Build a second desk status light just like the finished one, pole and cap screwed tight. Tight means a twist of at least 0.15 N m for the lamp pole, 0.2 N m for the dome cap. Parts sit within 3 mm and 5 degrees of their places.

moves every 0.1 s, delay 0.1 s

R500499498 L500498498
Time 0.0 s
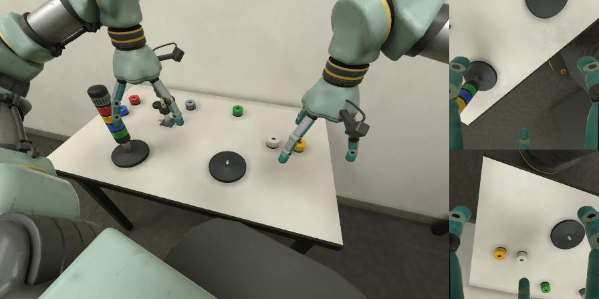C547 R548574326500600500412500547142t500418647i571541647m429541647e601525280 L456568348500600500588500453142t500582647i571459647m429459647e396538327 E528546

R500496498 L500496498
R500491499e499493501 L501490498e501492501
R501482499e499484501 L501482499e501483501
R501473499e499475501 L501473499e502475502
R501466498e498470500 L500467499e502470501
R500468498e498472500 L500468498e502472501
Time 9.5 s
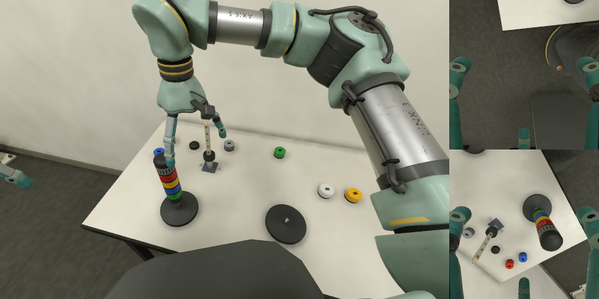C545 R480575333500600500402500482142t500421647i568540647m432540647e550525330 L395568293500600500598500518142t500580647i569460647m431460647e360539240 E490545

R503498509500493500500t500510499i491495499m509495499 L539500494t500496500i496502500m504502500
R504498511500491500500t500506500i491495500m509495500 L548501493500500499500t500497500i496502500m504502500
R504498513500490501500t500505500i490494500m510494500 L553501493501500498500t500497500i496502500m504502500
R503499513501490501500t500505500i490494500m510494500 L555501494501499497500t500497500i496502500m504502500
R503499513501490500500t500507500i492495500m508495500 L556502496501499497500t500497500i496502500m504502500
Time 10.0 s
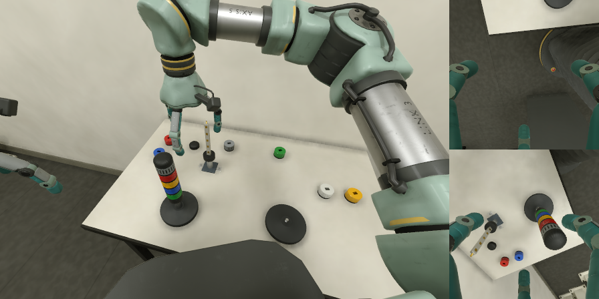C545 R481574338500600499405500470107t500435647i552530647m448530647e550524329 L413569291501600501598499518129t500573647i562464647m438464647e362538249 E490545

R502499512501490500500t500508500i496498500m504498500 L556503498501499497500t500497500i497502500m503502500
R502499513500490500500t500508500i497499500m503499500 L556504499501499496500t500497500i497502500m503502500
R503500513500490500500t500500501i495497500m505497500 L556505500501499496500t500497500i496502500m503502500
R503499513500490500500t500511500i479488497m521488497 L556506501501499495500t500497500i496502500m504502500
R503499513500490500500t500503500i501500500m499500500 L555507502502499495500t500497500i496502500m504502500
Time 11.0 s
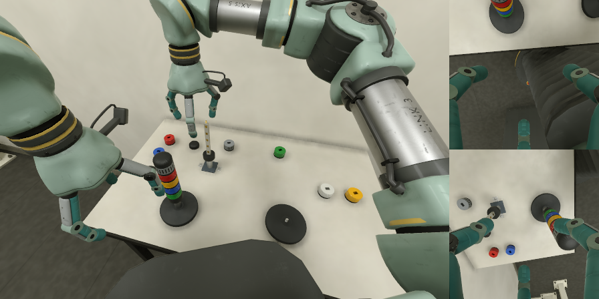C545 R482574350500600500418500443087t500448647i545526646m455526646e549522328 L459575293512599505597487520105t500563647i551470647m449470647e388545291 E490545

R503499513500490501500 L548524508502498492500t500496500i496503500m504503500
R503499514500490501500 L545528508502498492500t500496500i496502500m504503500
R503499513500490500500 L543531508503498491500t500496500i496502500m504502500e528539514
R502498514500490500500 L542531509503498491500t500496500i496502500m504502500
R502498514501490500500 L542532509503498491500t500496500i496502500m504502500
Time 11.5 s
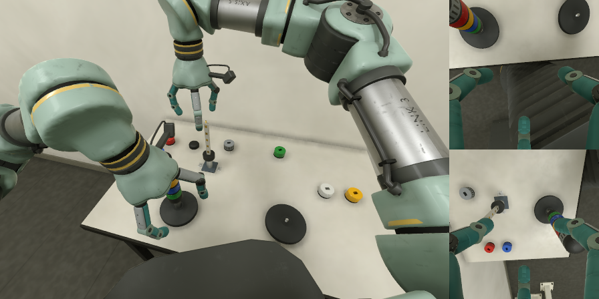C545 R483574356500600500427500432088t500448646i545526646m455526646e547522328 L479586297523597509594476523092t500556647i545474647m455474647e403556302 E490545

R502499514501490500500 L542533510503498491500t500496500i496502500m504502500
R503501514501490500500 L542533510503498491500t500497500i496503500m504502500
R503501514500490500500 L542532511503497491500t500496500i496503500m504503500
R502503514500490500500 L541533510503497491500t500496500i496503500m504503500e522542498
R502504514500490500500 L541534510503498491500t500495500i496502500m504503500
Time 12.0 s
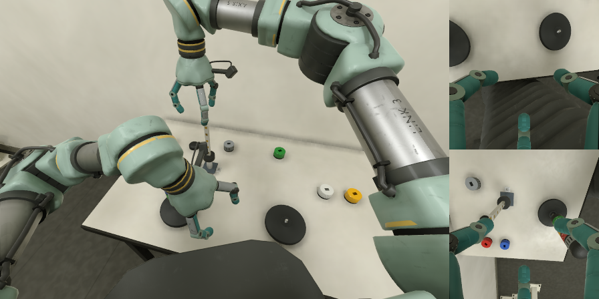C545 R484576363500600500438500421088t500448646i545526646m455526646e545523328 L497601302535593513590463525079t500551647i540478647m460477647e414574304 E490545

R503506514500490500500 L540534510503498491500t500495500i495502500m505502500
R503506514501490500500 L539534510503498491500t500495500i495502500m505502500e516534492
R503508514501489500500 L539534509503497491500t500495500i495503500m505502500
R503510515501489500500 L538535509503497491500t500495500i495503500m505503500e513528490
R502512515500490500500 L538535508502498491500t500495500i495503500m505503500e514528490
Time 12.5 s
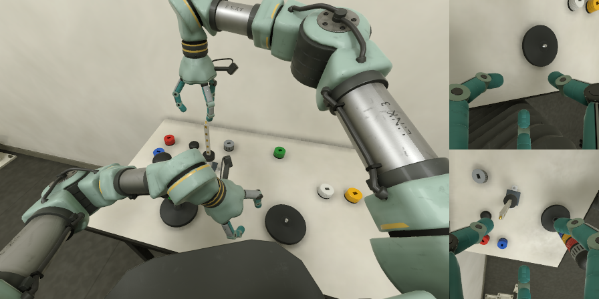C545 R484578369500600500451500413088t500448646i545526646m455526646e542524328 L515616307546587518583451526064t500543647i533481647m467480647e423589302 E490545

R502512514500490500500 L538536508502498491500t500495500i495503500m505503500
R502513514500490500500 L538538508502498492500t500494500i495503500m505503500
R503512515501490500500 L538539507502498493500t500494500i495503500m505503500
R503512514501491500500 L535537507502498494500t500494500i495503500m505503500
R502512513501491500500 L532535506501499494500t500494500i495503500m505503500e518525485
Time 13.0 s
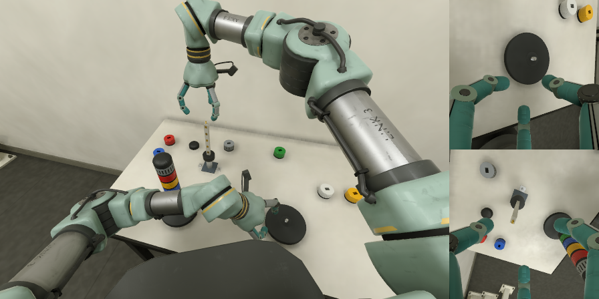C545 R485584377500600500465500406088t500448646i545526646m455526646e537529328 L532632311555581521576441527046t500534647i525485647m474485647e432602297 E490545

R502510510500492500500 L526529505501499495500t500494500i495503500m505503500e514516491
R502508508500494500500 L521523505501499496500t500494500i495503500m505503500e510508495
R501505504500496500500 L515515503501499497500t500494500i495503500m505503500
R501502502 L510509502t500494500i495503500m505503500
Lt500494500i495503500m505503500
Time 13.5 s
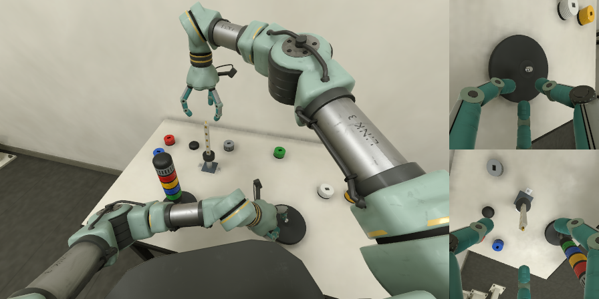C545 R486588381500600500474500403088t500448646i545526646m455526646e533533328 L542643313559577523572436527028t500524647i518490647m482489647e438610293 E490545

Lt500494500i495503500m505503500
L500499499t500494500i495503500m505503500
R500499498 Lt500494500i495503500m505503500
Lt500494500i495503500m505503500
Lt500494500i495503500m505503500
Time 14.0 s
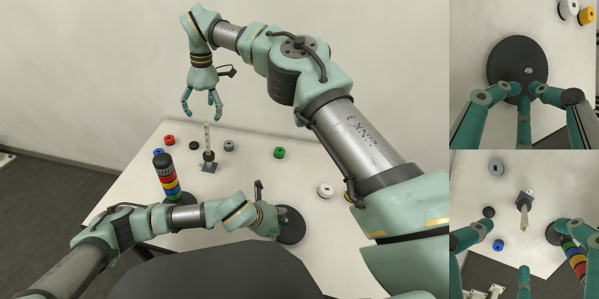C545 R486588382500600500474500403088t500448646i545526646m455526646e532533328 L542644314560577523572436527011t500515647i511494647m489493647e439611292 E490545

Lt500494499i494503499m505503499
L500499499t500494499i495503499m505503499
R501499496 Lt500495500
R501498495 L500498498t500498500i498501499m502501499e498497503
Lt500491495i487508492m513508492
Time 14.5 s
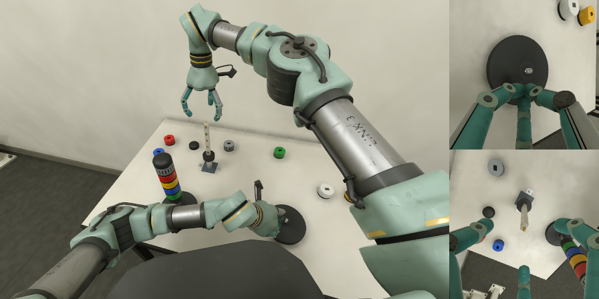C545 R486589382500600500474500403088t500448646i545526646m455526646e532533328 L542645314560577523572436527000t500508647i507496648m493496648e439611292 E490545

Lt500480487i473516479m526515479
R501498497 Lt500471478i463521463m536521464
Lt500469476i462522459m538522460
Li462522460
Rt500504500i496498500m504498500 Lm537521461
R500503498500499500500t500512500i489494500m511494500 L499500499
R500507498t500512500 L499502500
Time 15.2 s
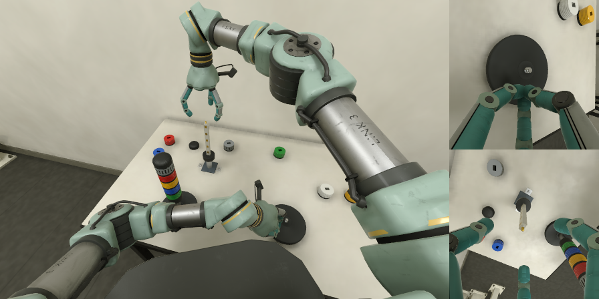C545 R486588381500600500474500403086t500449646i544525646m456525646e533532328 L542644313560577523572436527000t500506646i505497647m495497646e439610293 E490545

R500513498t500512500i490494500m510494500 L499504500
R499517498t500504499i495497499m505497499 L499506501
R500522498t500515496i481489494m519489494 L499508501
R500525498t500502500i498499500m502499500 L499509501
R500526498t500512497i486492495m514492495 L499509501
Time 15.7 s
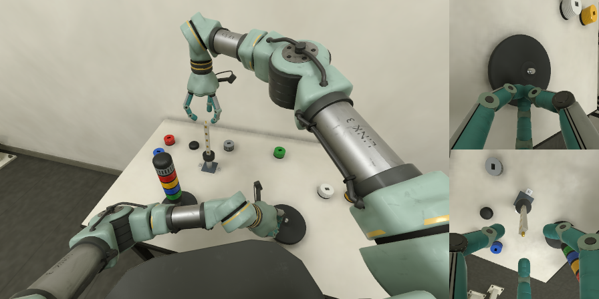C545 R486594381500600500475500403050t500466645i528516645m472516645e533536329 L542646314560577523572436528000t500506646i505497647m495497646e439611292 E490545

R500527498t500496502i506503503m494503503 L499509501500499499500
R500526498t500496502 L499509500
R500526497 L499509499
R500525497501499500500i503502501m497502501 L500508499
R500523497 L500508499
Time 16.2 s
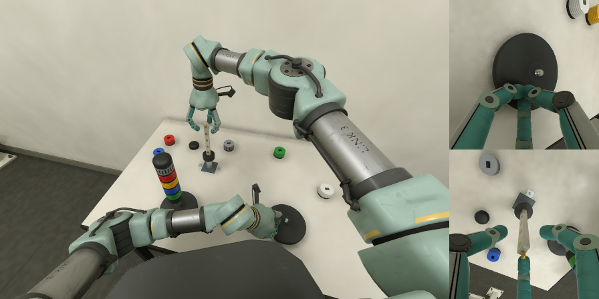C545 R486606381500600500475500403050t500467647i528516647m472516647e535543331 L542651315560576523571436528000t500506646i505497647m495497646e438613290 E490545

R501519498 L500507499
R501515498 L500505499
R501510499 L500504499
R500506499 L500504499m537521461
R501503499
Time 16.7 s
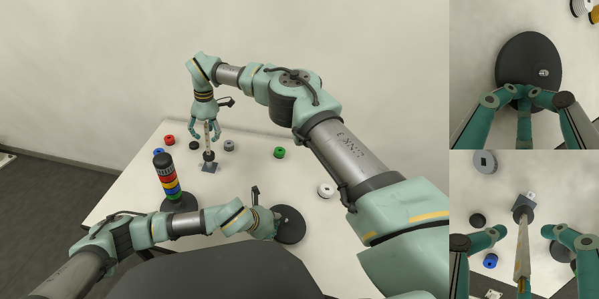C545 R486614381500600500476500403051t500466647i529517647m471517647e535548331 L542653315560576524571435528000t500506646i505498646m495498646e438615289 E490545

L500504499
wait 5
R501498499
hold
hold
R501499499
hold
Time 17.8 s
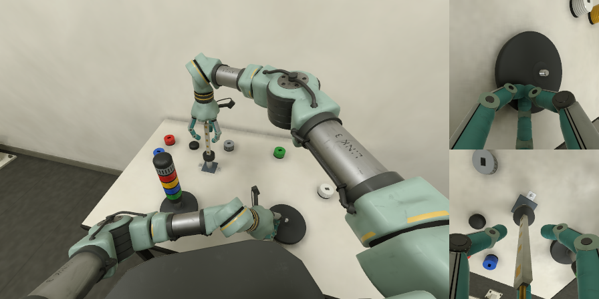C545 R486615382500600501476501403051t500466647i529517647m471517647e535549331 L542653315561576524571435528000t500506646i505498646m495498646e438615289 E490545

hold
R501499498500501500500t500505500i496498500m504498500
R501499497499501500500i495497500m505497500
Rt500506500
Rt500505500i495497500m505497500
Rt500505500i495497500m505497500
Rt500505500i495497500m505497500
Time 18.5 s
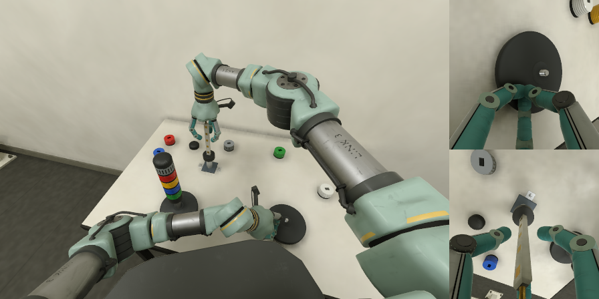C545 R486615381500600500475500403039t500473647i524514647m476514647e535549331 L542653315561576524571435528000t500506646i505498646m495498646e438615289 E490545

Rt500505500i495497500m505497500
Rt500505500i495497500m505497500
Rt500505500i495497500m505497500
Rt500505500i495497500m505497500
Rt500505500i495497500m505497500
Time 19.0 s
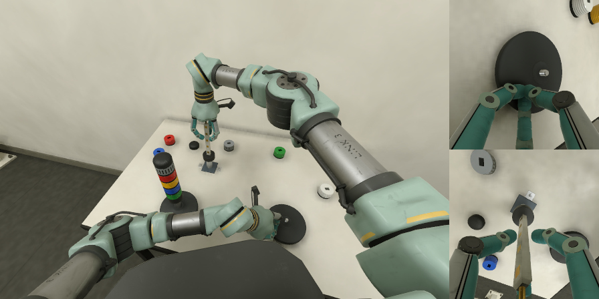C545 R486615381500600500475500403020t500482647i516509647m484509647e535549331 L542653315561576524571435528000t500506646i505498646m495498646e438615289 E490545

Rt500505500i495497500m505497500
Rt500505500i495497500m505497500
Rt500506497i492496496m508495496
Rt500518489i477487483m523487483
Rt500528480i466480468m534480468
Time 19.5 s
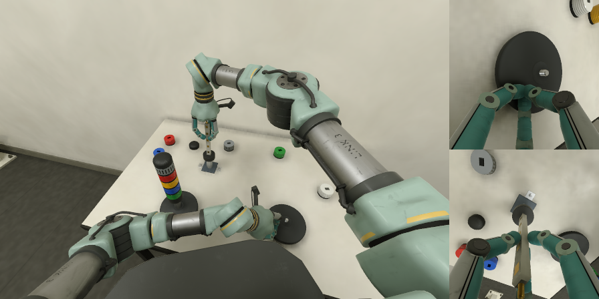C545 R486615381500600500475500403011t500486647i512507648m488507648e535549331 L542653315561576524571435528000t500506646i505498646m495498646e438615289 E490545

Rt500531477i464479464m536479464
Rt500528480i476480476m530479471
R501496498t500522486i483482484m523481479
R501494498i484482485m523481480
R501493498i484482485m522481480
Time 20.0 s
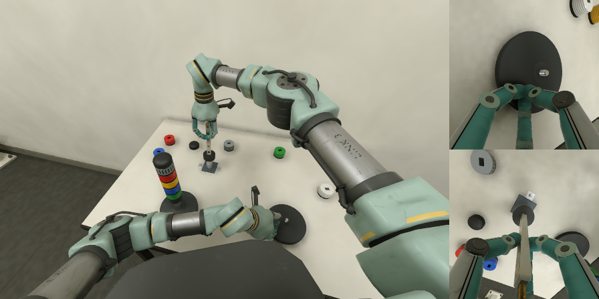C545 R486615381500600500475500403004t500488646i504507643m493507645e535549331 L542653315561576524571435528000t500506646i505498646m495498646e438615289 E490545

R501492498
R501491498
R500489499i485481485m522481480
R500487499t500526483i481480482m525479476
R500485499t500529480i478478478m528477472
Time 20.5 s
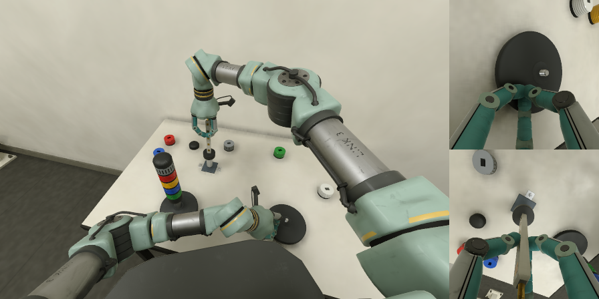C545 R486612381500600500475500403004t500487646i504506644m492507645e535547331 L542653315561576524571435528000t500506646i505498646m495498646e438615289 E490545

R501484499t500532477i476477474m531476468
R502483498t500532476m530476468
R502483498t500531477i476476474
R502482498
R501483498
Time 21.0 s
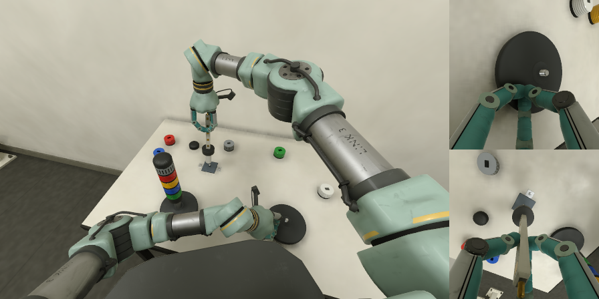C545 R486606382500600500475500403004t500487646i504506644m493506645e535543331 L542653315561576524571435528000t500506646i504498646m495498646e438615289 E490545

R501485498i477476475m529476469
R500488498
R501490498
R501493498t499532477i478476476
hold
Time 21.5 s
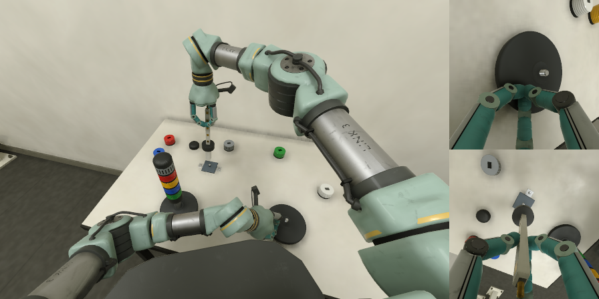C545 R486601381500600500475500403004t500487646i505506644m493506645e534540330 L542653315561576524571435528000t500506646i505498646m495498646e438615289 E490545

hold
hold
R503499498500497500500t499532477i479476477m528476470
R506498497500494500500
R511498496500489500500
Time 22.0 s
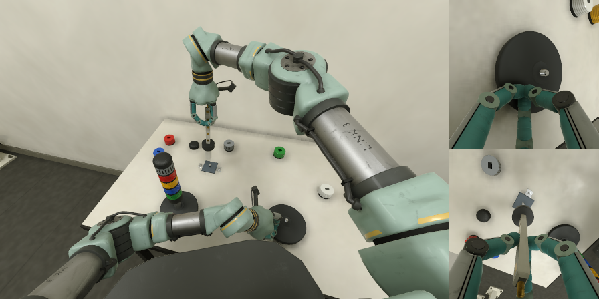C545 R486600381500600499477499403004t500487646i505506644m493505645e534539330 L542653315561576524571435528000t500506646i504498646m495498646e438615289 E490545

R515497495501485500500t499532476i480475477
R519498495500481500500
R521498494500479500500t499532476i481475478
R521499493500478500500
R521499493500477501500t499533476m526476471
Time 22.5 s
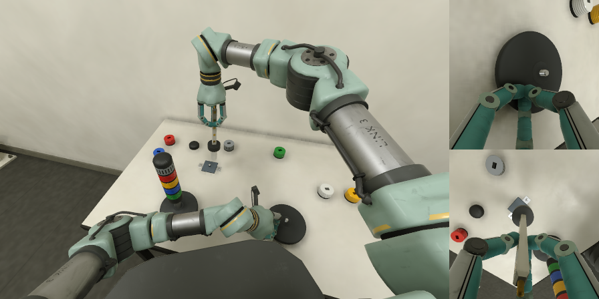C545 R493600380500600500501500400003t500486646i505505644m494505645e543538332 L542653315561576524571435528000t500506646i505498646m495498646e438615289 E490545

R520499492500477500500
R520499492500477500500t499533475i479475477m525481474
R519498492500477500500t499533476m524482476
R519498492500478500500
R519498492500478500500
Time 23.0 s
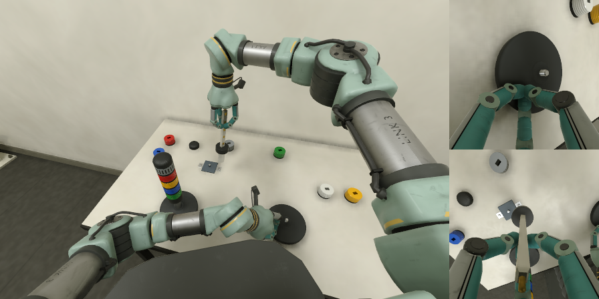C545 R501600377500600500535500406002t500487646i507504644m494501643e554536332 L542653315561576524571435528000t500506646i505498646m495498646e438615289 E490545

R519499491500478500500
R519499491500477500500t499533475i479474476m524483477
R519499491499477500500
R519498491499477500500
R518498490500478500500t499533475i479473476m523483478
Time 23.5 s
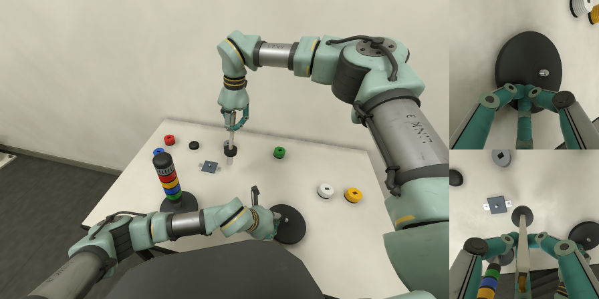C545 R510600374500600500564500423002t500487646i507504644m494501643e564534331 L542653315561576524571435528000t500506646i505498646m495498646e438615289 E490545

R519497490500478500500
R519498490500478500500
R519498490500477500500t499533475i480473476m522484480
R518499490500477500500
R518498490500477500500
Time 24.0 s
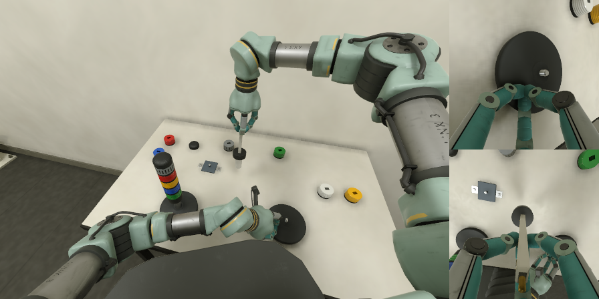C545 R518600371500600500586500449002t500487646i507504645m494501643e573533330 L542653315561576524571435528000t500506646i504498646m495498646e438615289 E490545

R518497490500478500500
R518497490500478500500t499534474
R517498490500478500500
R517499489500477500500
R517498488500477500500t499534474i479472475m521484481
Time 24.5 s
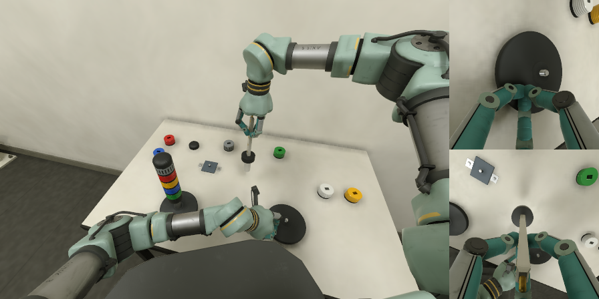C545 R526600367500600500599500483002t500487646i507504645m494501643e583531327 L542653315560576524571435528000t500506646i504498646m495498646e438615289 E490545

R518498487500477500500
R518497486499478500500
R518498486499478500500
R517498486500478500500
R517498485500477500500m520484482
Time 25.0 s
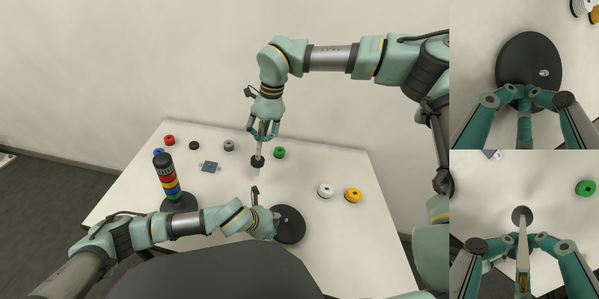C545 R533600362500600500599500513002t500487646i507504645m494501643e590530324 L542653315560576524571435528000t500506646i504498646m495498646e437615289 E490545

R516498485500477500500
R517499484500477500500
R517499484500478500500
R517499484500478500500
R516498484500478500500
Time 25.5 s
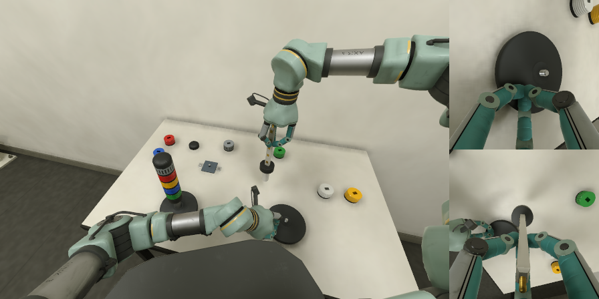C545 R540600356500600500589500546002t500487646i507504645m494501643e598529319 L542653315560576524571435528000t500506646i504498646m495498646e437615289 E490545

R515499484500477499500t499534473i478472474m520485483
R515499484500477499500
R514500483500477499500
R513500483499478500500
R512500483499478500500
